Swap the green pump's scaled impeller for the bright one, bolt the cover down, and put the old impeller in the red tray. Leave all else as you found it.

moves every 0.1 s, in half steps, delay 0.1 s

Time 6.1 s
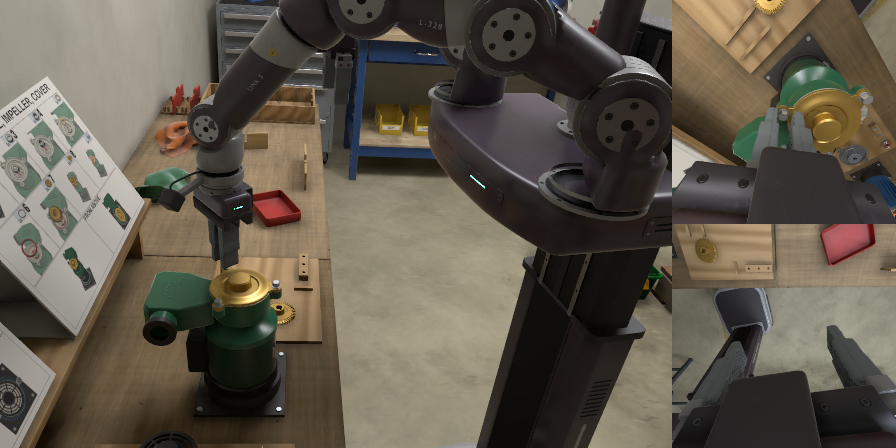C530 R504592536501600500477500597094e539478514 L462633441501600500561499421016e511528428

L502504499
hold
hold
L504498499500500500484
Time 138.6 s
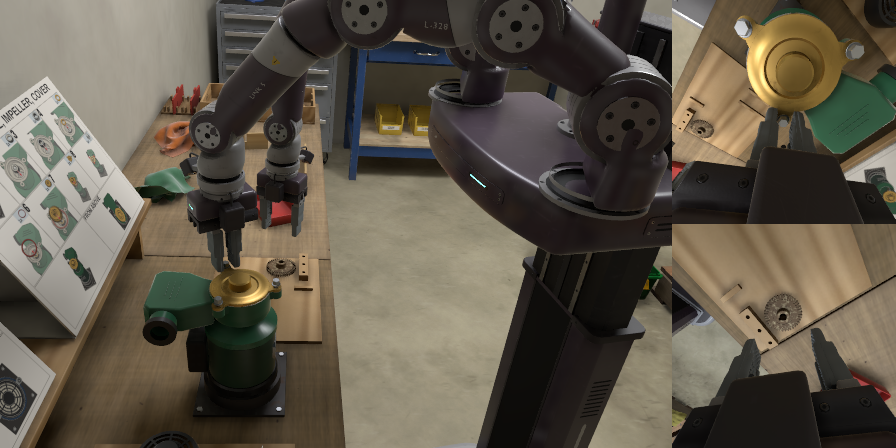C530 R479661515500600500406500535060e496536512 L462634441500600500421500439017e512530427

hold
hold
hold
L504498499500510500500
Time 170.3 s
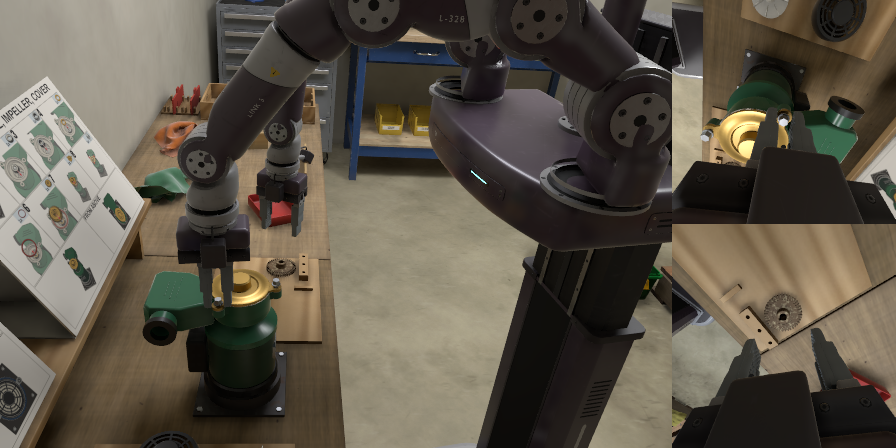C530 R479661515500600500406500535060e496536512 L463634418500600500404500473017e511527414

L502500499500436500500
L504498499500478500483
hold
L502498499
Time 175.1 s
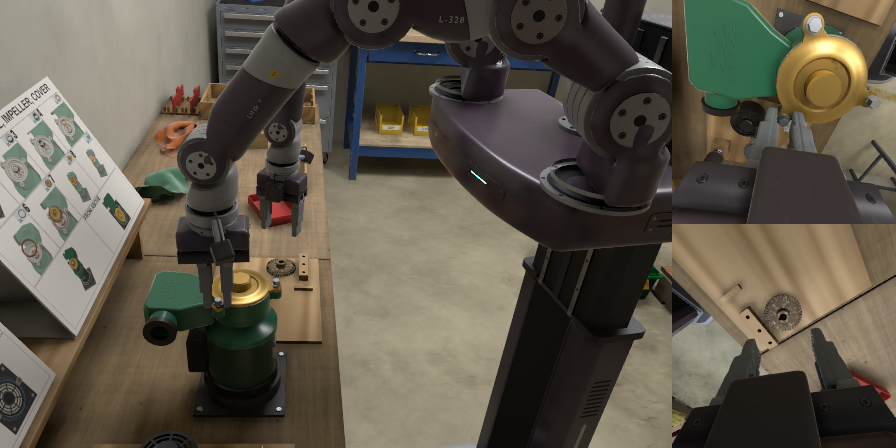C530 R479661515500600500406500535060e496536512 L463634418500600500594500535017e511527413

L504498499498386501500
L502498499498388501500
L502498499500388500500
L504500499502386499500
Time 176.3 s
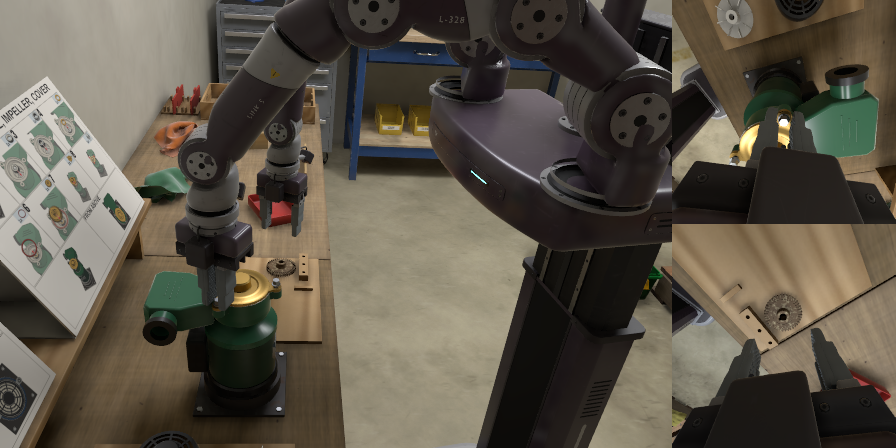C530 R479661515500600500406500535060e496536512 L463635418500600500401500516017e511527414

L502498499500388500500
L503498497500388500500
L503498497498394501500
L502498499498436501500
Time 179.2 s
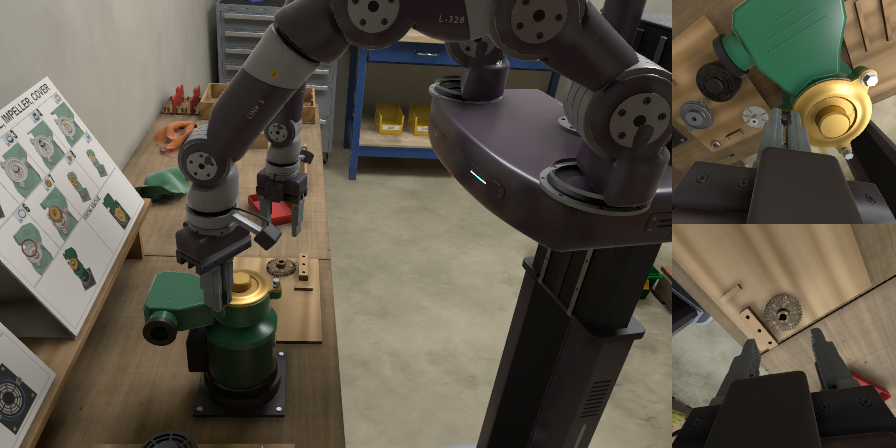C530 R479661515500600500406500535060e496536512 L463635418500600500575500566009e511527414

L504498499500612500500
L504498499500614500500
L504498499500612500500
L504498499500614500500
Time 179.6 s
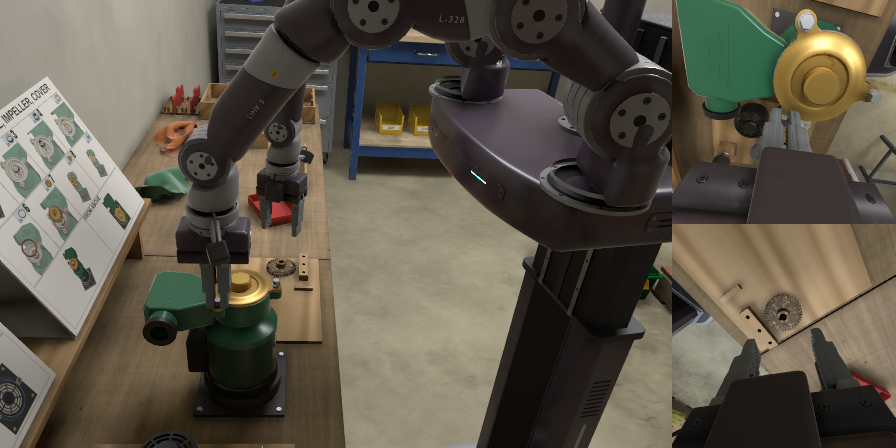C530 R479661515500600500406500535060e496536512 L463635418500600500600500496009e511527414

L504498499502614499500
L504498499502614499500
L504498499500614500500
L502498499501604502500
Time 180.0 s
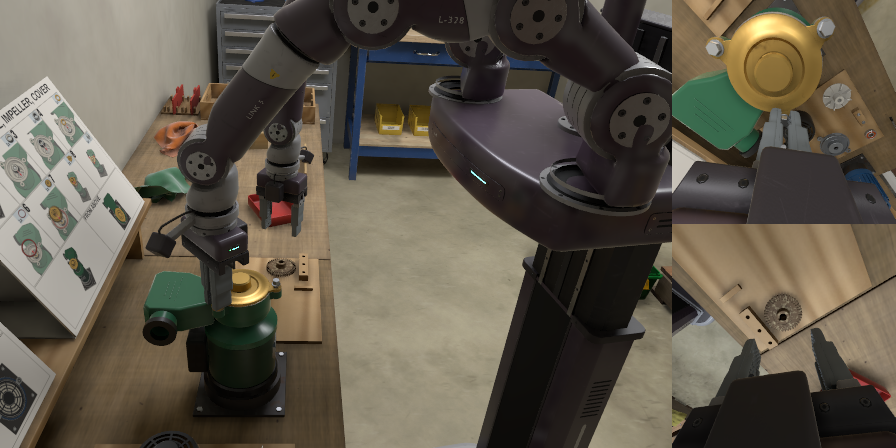C530 R479661515500600500406500535060e496536512 L463635418500600500561500421009e511527414

L502498499501566502500
hold
hold
L502498499500500500500
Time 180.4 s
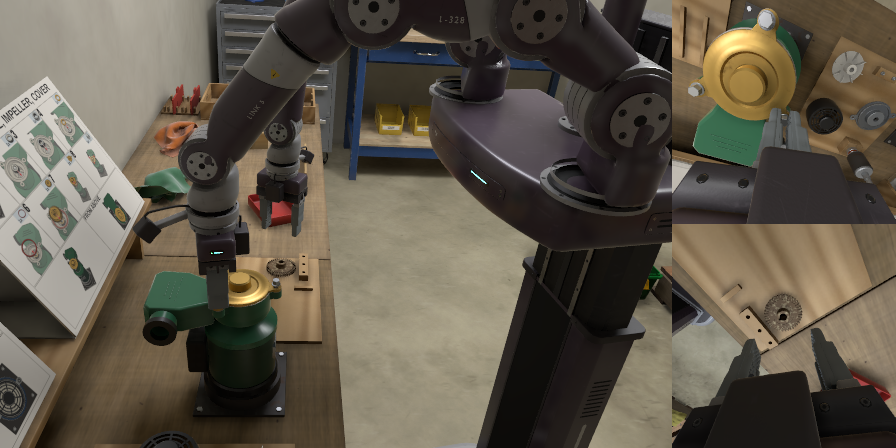C530 R479661515500600500406500535060e496536512 L463635418500600500525500403009e511527414

hold
hold
L504498499500500500514
L504498499500500500508
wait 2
L501498497502492499500
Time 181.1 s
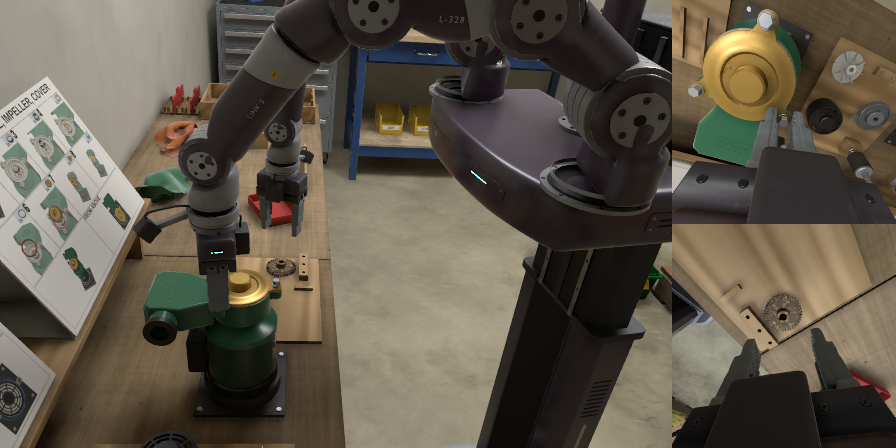C530 R479661515500600500406500535060e496536512 L463635418500600500525500403017e511527414

L501500497500452500500
L502500499500408500500
L504498499500390500500
L504498499500388500500
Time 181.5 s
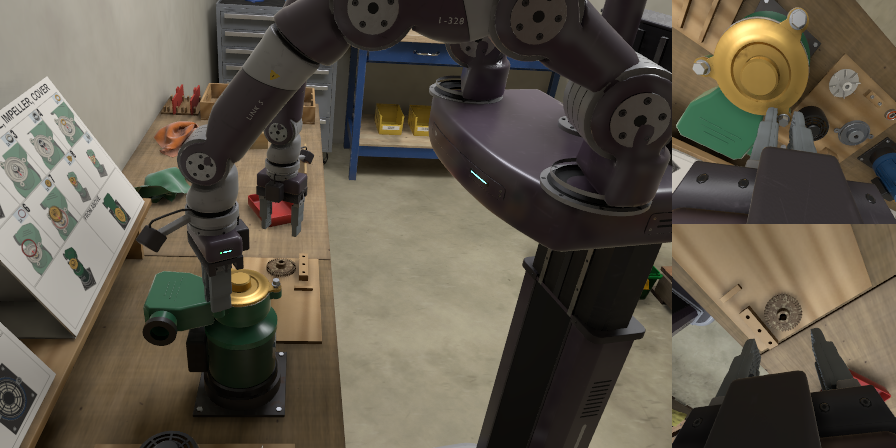C530 R479661515500600500406500535060e496536512 L463635418500600500567500426017e511527413

L502498499498386501500
L502498499498386501500
L504498499500388500500
L504498499500388500500
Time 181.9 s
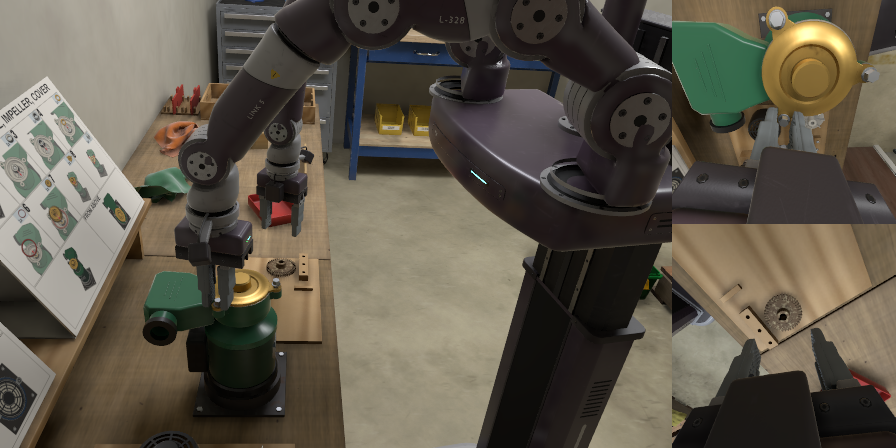C530 R479661515500600500406500535060e496536512 L463635418500600500600500492017e511527414

L501498497500386500500
L502498499500386500500
L504498499500386500500
L504498499500386500500
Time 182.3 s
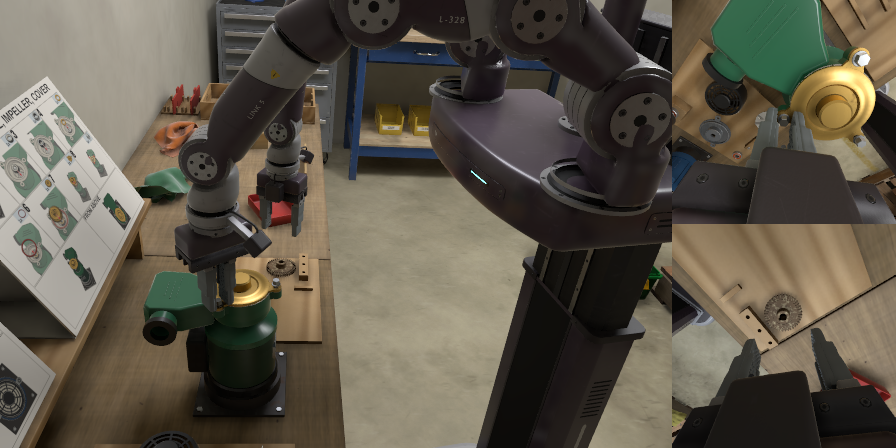C530 R479661515500600500406500535060e496536512 L463635418500600500562501579017e511527414

L502498499500388500500
L502498499500388500500
L504498499500386500500
L503498497500386500500
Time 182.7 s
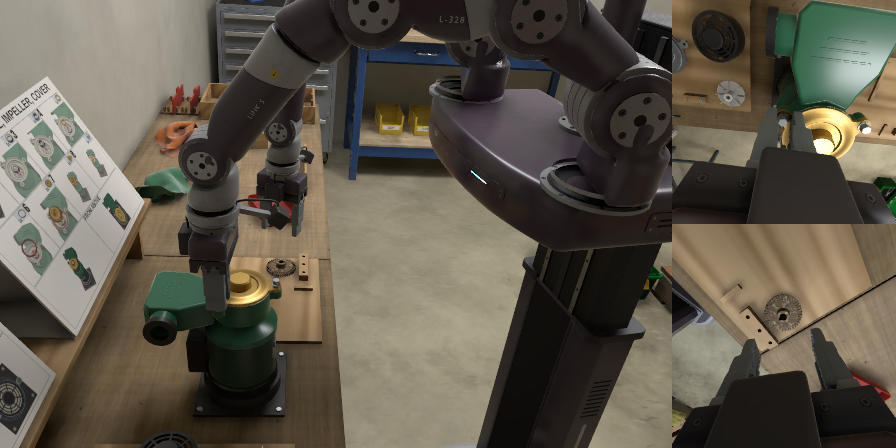C530 R479661515500600500406500535060e496536512 L463635418500600500491500600017e511527414

L501498497500388500500
L502498499500386500500
L502498499500386500500
L504498499500386500500
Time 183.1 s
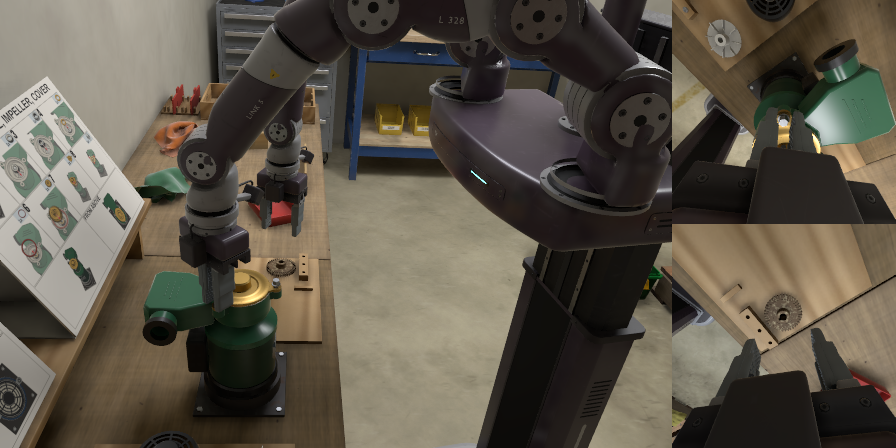C530 R479661515500600500406500535060e496536512 L463635418500600500412500548017e511527414

L504498499500386500500
L502498499500386500500
L501498497498386501500
L503498497498396501500
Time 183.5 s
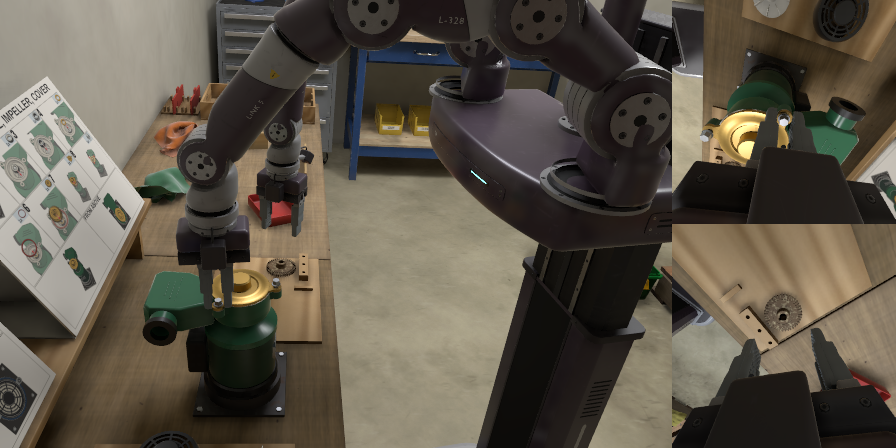C530 R479661515500600500406500535060e496536512 L463635418500600500407501463017e511527414

L504498499501436502500
L502498499501478502483
L502498499
L502498499500500500500
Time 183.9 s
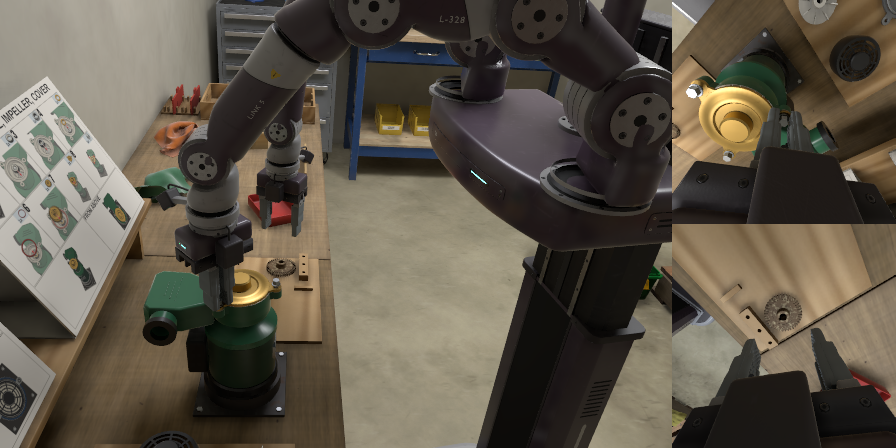C530 R479661515500600500406500535060e496536512 L463635418500600500429500430009e511527413

hold
L502498499500508500500
L502498499500548500500
L502498499500588500500
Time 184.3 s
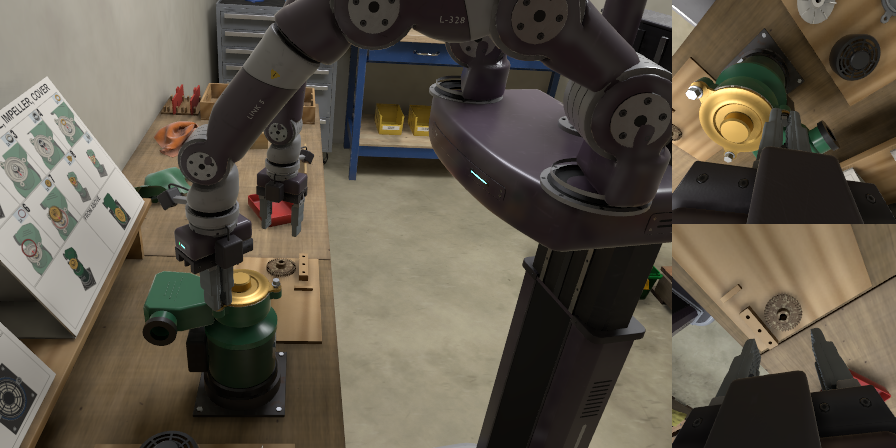C530 R479661515500600500406500535060e496536512 L463635418500600500419500442009e511527414

L502498499500604500500
L502498499500610500500
L502498499502608499500
L504498499502608499500
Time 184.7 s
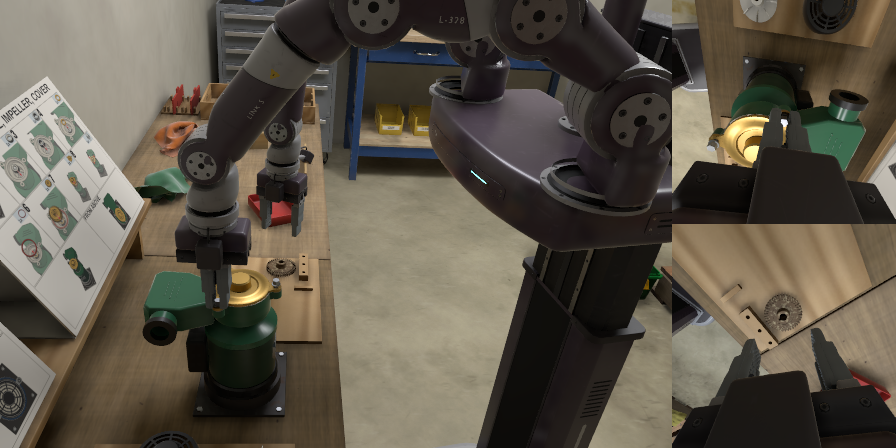C530 R479661515500600500406500535060e496536512 L463635418500600500402500519009e511527414

L504498499503610501500
L504498499502610499500
L504498499500608500500
L504498499500610500500
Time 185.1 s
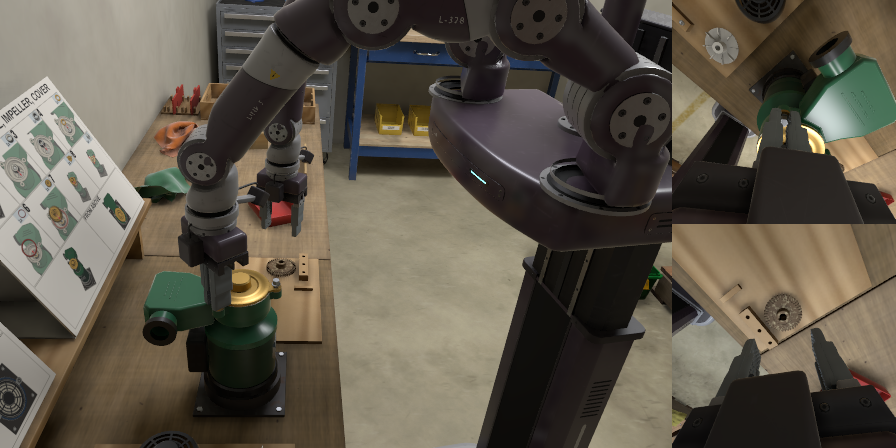C530 R479661515500600500406500535060e496536512 L463635418500600500441500580009e511527413

L504498499500608500500
L504498499500610500500
L504498499500610500500
L504498499500608500500
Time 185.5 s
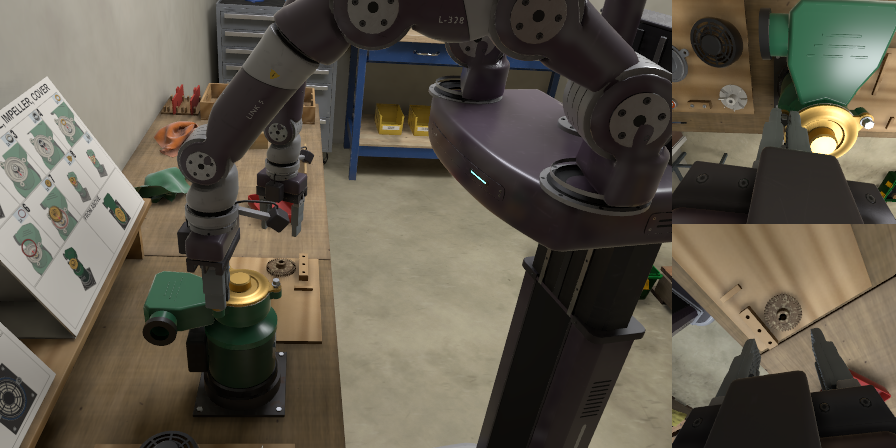C530 R479661515500600500406500535060e496536512 L463635418500600500520500598009e511527414

L504500499502610499500
L504500499502608499500
L504500499501608502500
L504500499501608502500
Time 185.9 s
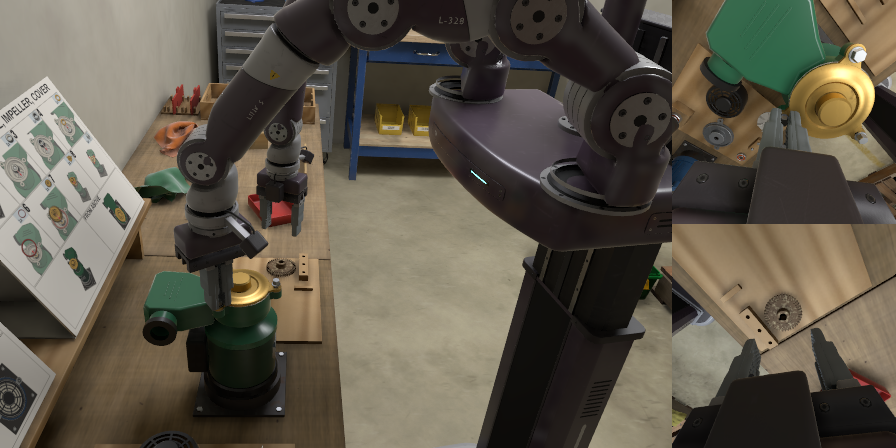C530 R479661515500600500406500535060e496536512 L463635418500600500591500541009e511527414

L504500499500608500500
L503500497500610500500
L503500497500610500500
L503500497500608500500
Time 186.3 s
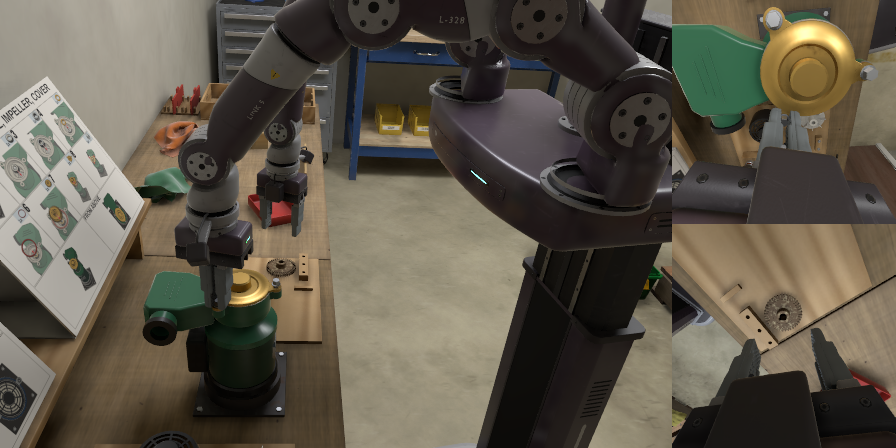C530 R479661515500600500406500535060e496536512 L463635418500600500592500460009e511527414

L503500497502610499500
L502500499502602499500
L502500499501564502500
L502500499501524502500
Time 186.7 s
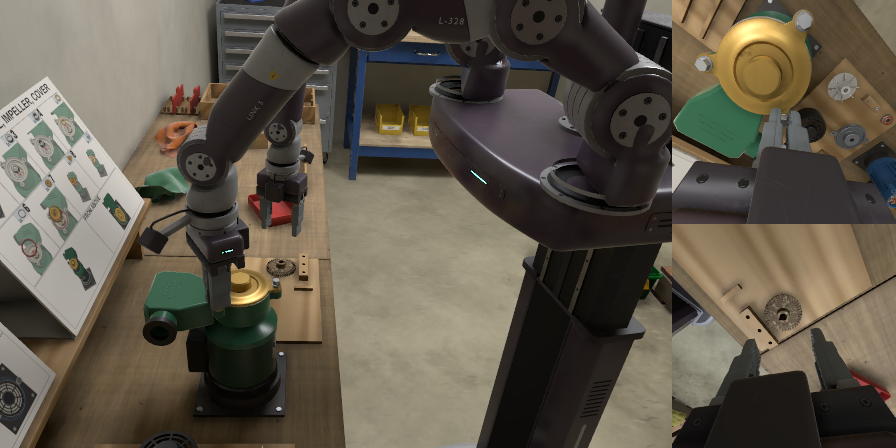C530 R479661515500600500406500535060e496536512 L463635418500600500547500411009e511527414

L504498499500506500500
hold
L504498499500500500515
L502498499500500500507
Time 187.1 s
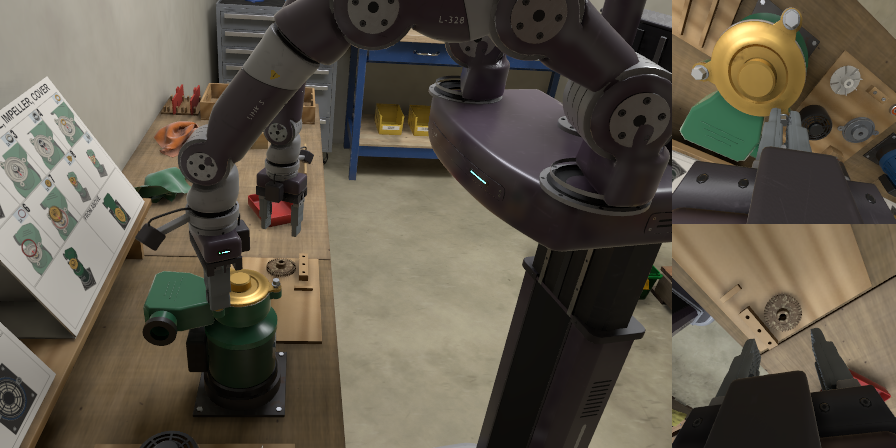C530 R479661515500600500406500535060e496536512 L463635418500600500545500411023e511527414

L501498497
hold
L502498499500494500500
L502490499500458500500
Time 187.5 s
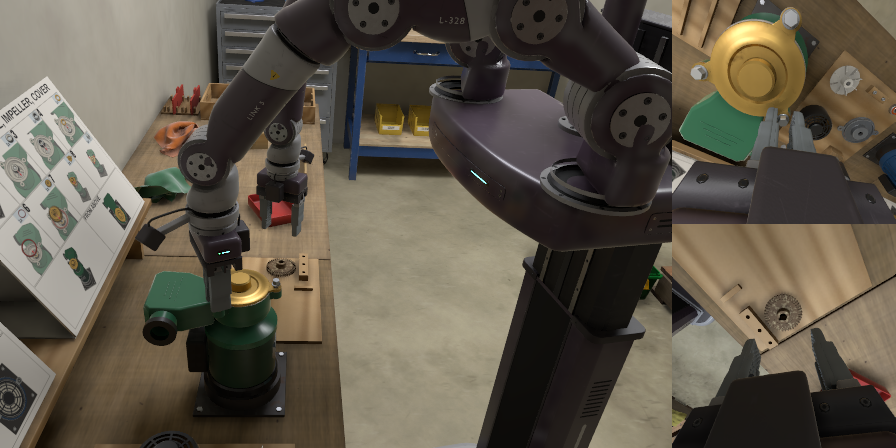C530 R479661515500600500406500535060e496536512 L463635418500600500546500411016e511527414

L504480499500420500500
L506476500500402500500
L507476502500394500500
L515482506500392500500
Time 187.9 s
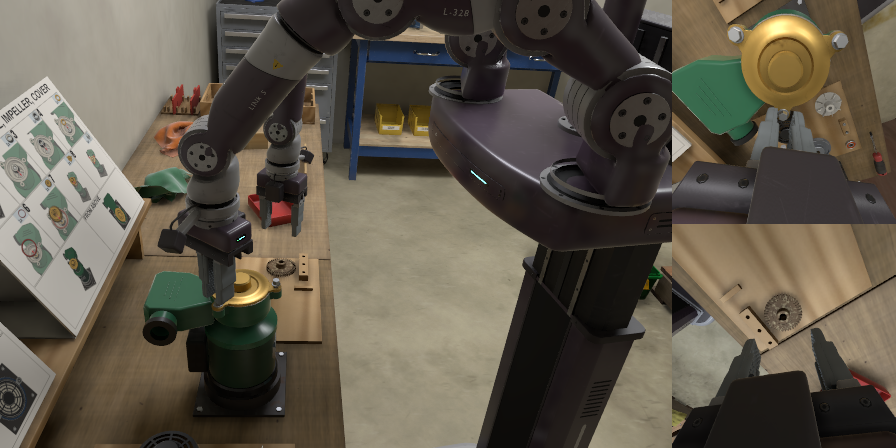C530 R479661515500600500406500535060e496536512 L464631418500600500593500463016e512523414

L518488511499394498500
L521494512499390498500
L523496511497390499500
L525498511499392498500
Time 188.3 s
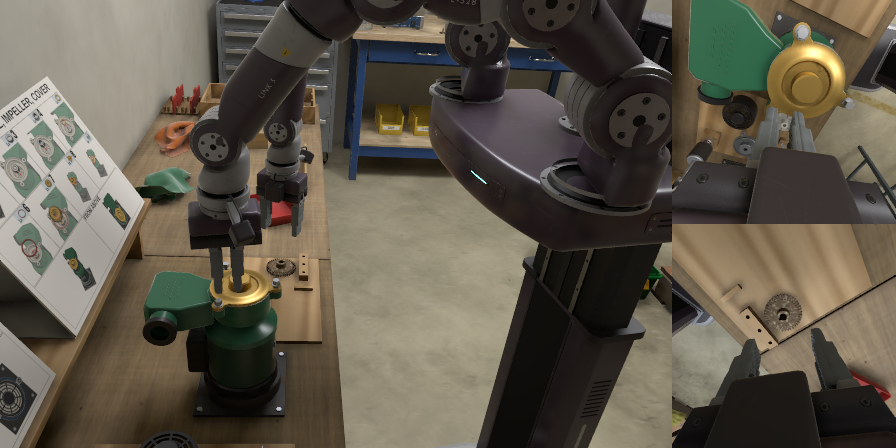C530 R479661515500600500406500535060e496536512 L467629420500600500594500534016e514521415

L523498511500392500500
L523498511500392500500
L523498511500392500500
L523498511500392500500
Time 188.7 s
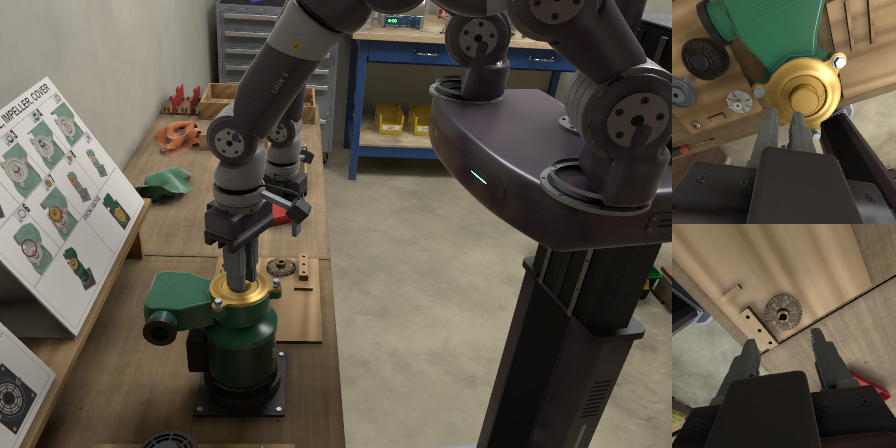C530 R479661515500600500406500535060e496536512 L472629424500600500529500596016e516518417

L523498511500392500500
L523498513500392500500
L523498513500392500500
L521498512500392500500
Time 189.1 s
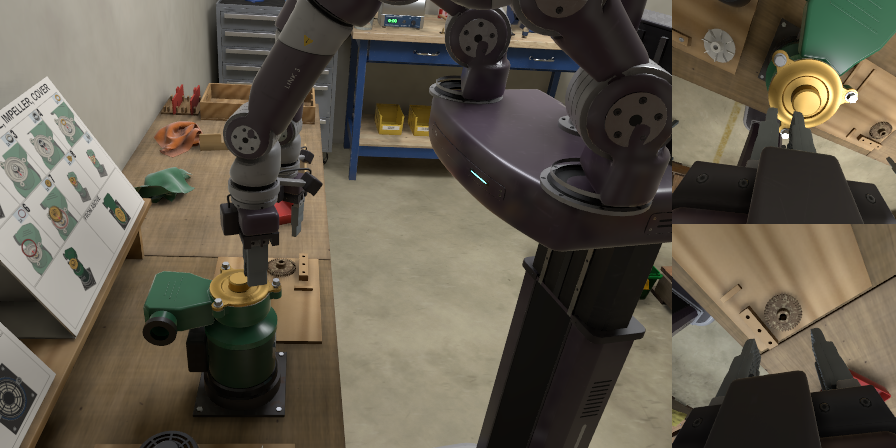C530 R479661515500600500406500535060e496536512 L476629426499600500458500591016e518516419

L523500511502392499500
L523500511502392499500
L522502510500392500500
L520508508500392500500
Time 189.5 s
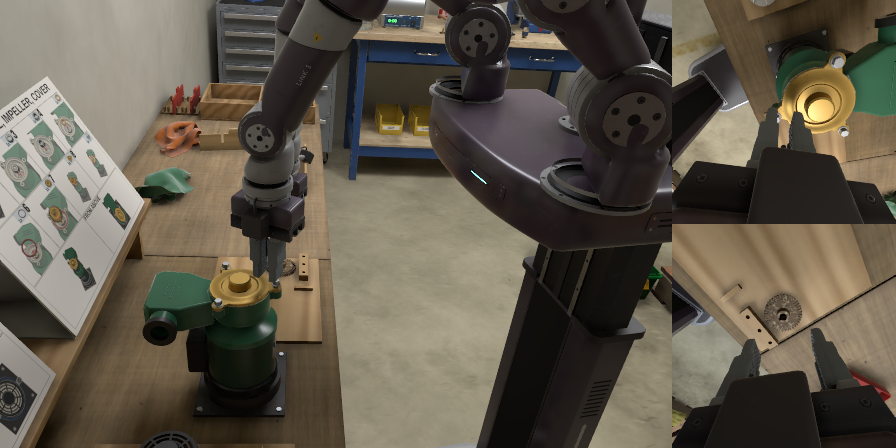C530 R479661515500600500406500535060e496536512 L481630429500600500402500519016e520515421

L515512508500394500500
L509518503500396500500
L504518501500406500500
L504512499500442500500
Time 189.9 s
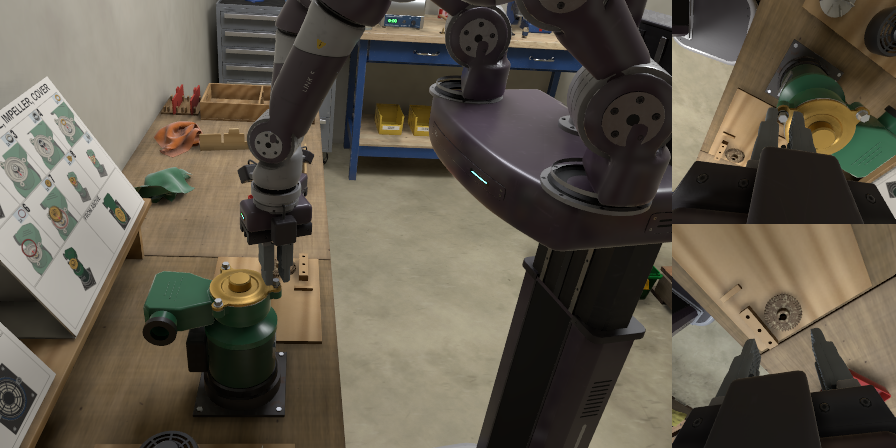C530 R479661515500600500406500535060e496536512 L483633431500600500417500445016e519517422

L502502499500482500500
hold
hold
L503498497500500500484
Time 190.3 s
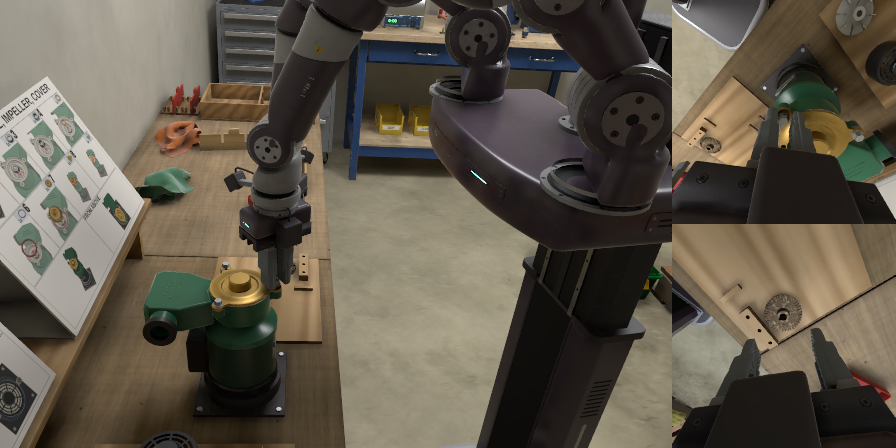C530 R479661515500600500406500535060e496536512 L483634431500600500422500438016e519517422

hold
hold
hold
L502498499501508502500
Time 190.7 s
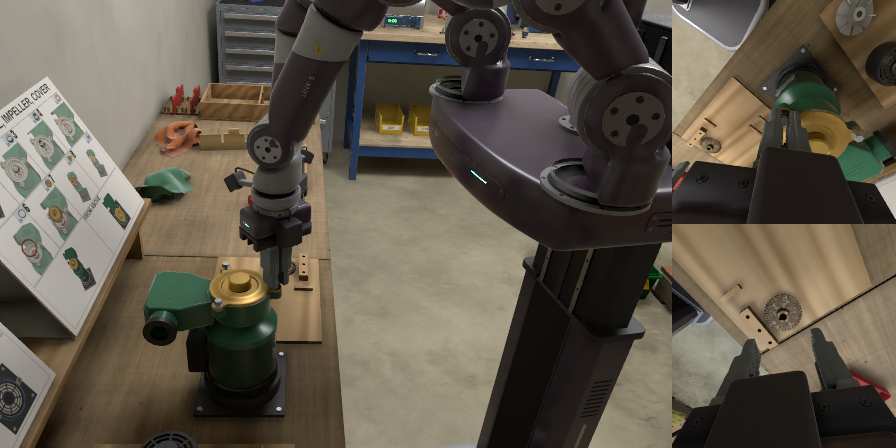C530 R479661515500600500406500535060e496536512 L483634431500600500422500438009e519517422

L502498499501550502500
L501498497500592500500
L501498497500610500500
L501498497500614500500
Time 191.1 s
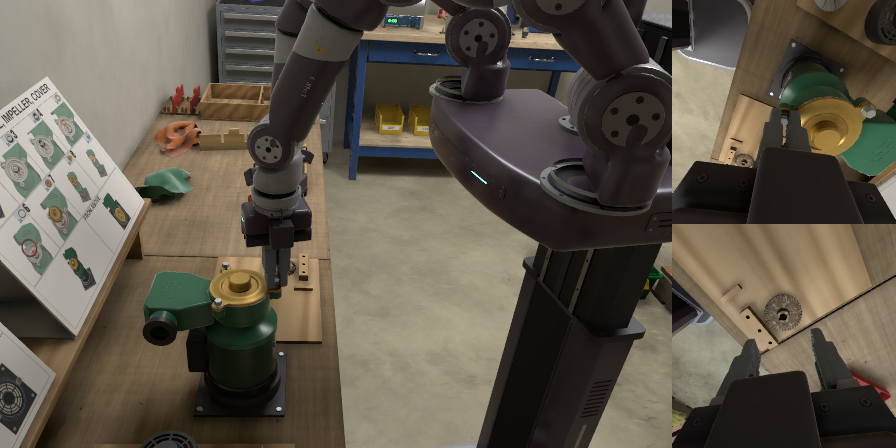C530 R479661515500600500406500535060e496536512 L483634431500600500402500481009e519517422

L501498497500612500500
L501498497502614499500
L501498497502614499500
L501498497500612500500
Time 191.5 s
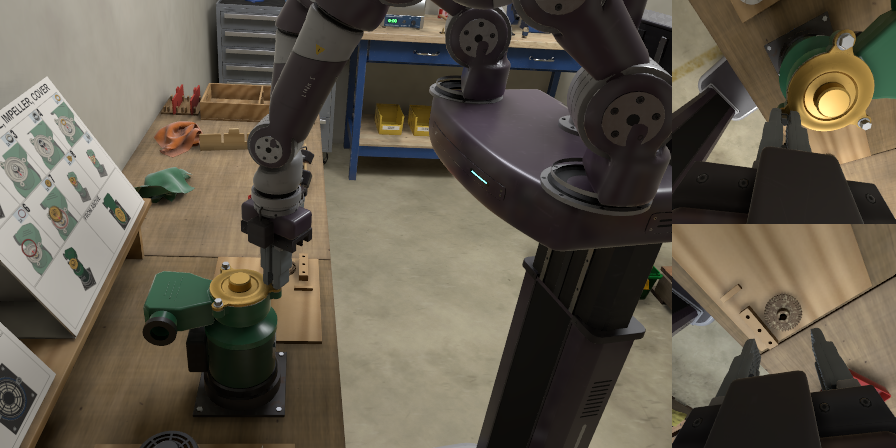C530 R479661515500600500406500535060e496536512 L483634431500600500430500571009e519517422

L501498497501614502500
L501498497501614502500
L501498497500612500500
L501498497500614500500
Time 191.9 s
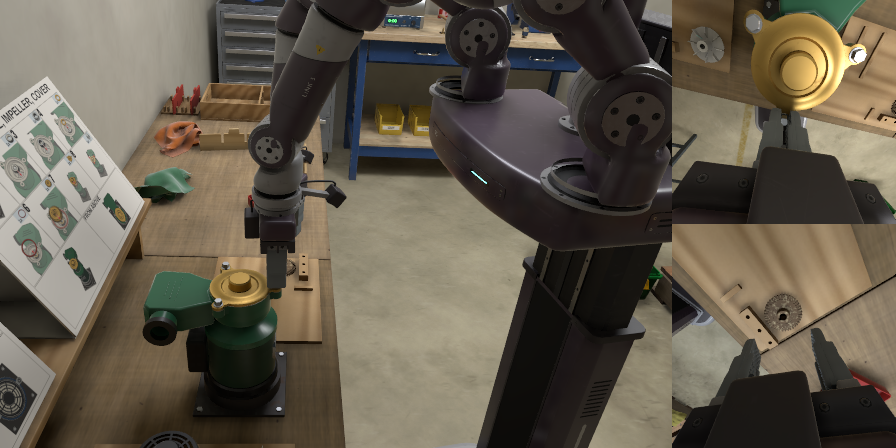C530 R479661515500600500406500535060e496536512 L483634431500600500509500600009e519517422

L502498499501614502500
L502498499501614502500
L502498499500612500500
L502498499500614500500
